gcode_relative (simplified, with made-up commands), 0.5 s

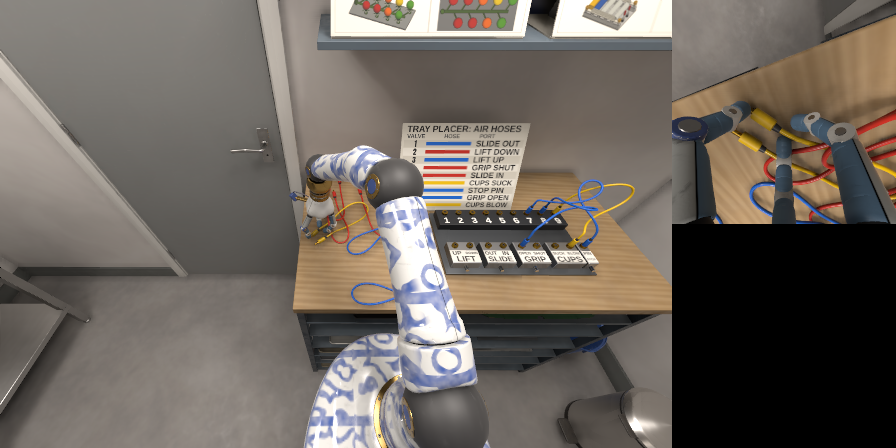R 600 205 17, -3 3 -100, 64 -76 -4, 39, tips 0 -48 147, 15 8 147, -15 9 147. Base. Head 0 50. Camera 17 151 733, 64 0 -77, 0 -100 0

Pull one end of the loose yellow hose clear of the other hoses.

G91 G1 X0.0 Y0.0 Z0.0 A0.0 B0.0 C0.0 S31.5
M100 (thumb) 0.0 -2.1 0.4
M100 (index) -4.8 -3.0 0.3
M100 (middle) 5.0 -3.2 0.1
